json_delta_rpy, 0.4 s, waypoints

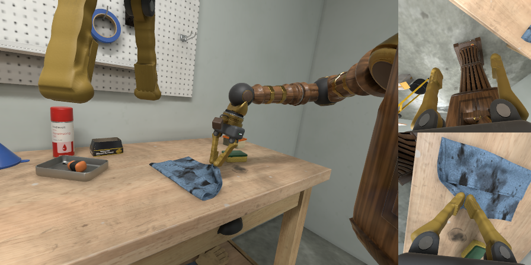R 357 -420 68, 24 10 -97, 76 -63 12, 2. L 430 -17 264, 0 0 -100, 0 -100 0, 100. Camera 330 146 265, 15 -97 -20, -98 -17 9

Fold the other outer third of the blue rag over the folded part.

{"right": {"position": {"x": 68.6, "y": 34.6, "z": 6.6}, "rotation": {"roll": -17.6, "pitch": 3.9, "yaw": -4.0}, "grip": 0.00}, "left": {"position": {"x": 0.5, "y": 0.4, "z": -0.3}, "rotation": {"roll": -0.1, "pitch": 0.0, "yaw": 0.0}}}
